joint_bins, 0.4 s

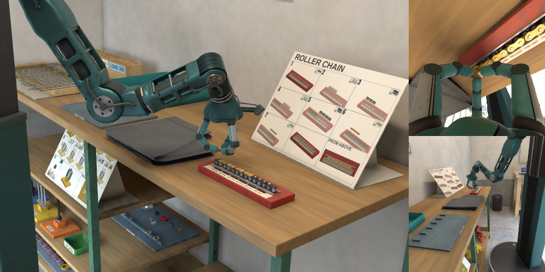R joints 66 25 92 36 -97 127, 320 -390 55, 0 1 -100, -100 3 0, 16, tips 0 -16 136, 14 8 136, -14 8 136. Torso joints 695. Base. Camera -835 -966 551, 83 45 -33, 49 -87 3

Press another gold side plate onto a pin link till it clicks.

153 159 71 120 159 126 22 128 128 128 128 128 128 128 128 128 128 128 128 128
